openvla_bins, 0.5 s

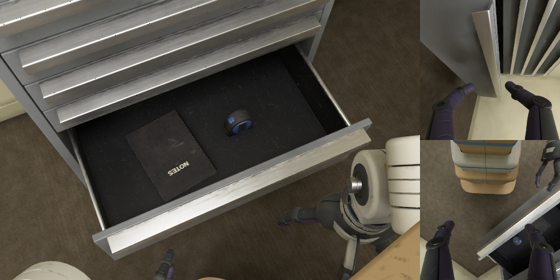R 176 141 622, 0 43 90, -93 -32 15, 126, tips 0 -74 146, 0 74 147. L -77 237 821, 26 -77 59, 5 -60 -80, 55, tips 0 36 146, 0 -36 146. Camera 1027, 0 -43 -90

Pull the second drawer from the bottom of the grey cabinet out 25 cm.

128 128 128 128 128 128 255 128 128 128 128 128 128 125 133 126 128 128 129 112 128 128 128 128 128 128
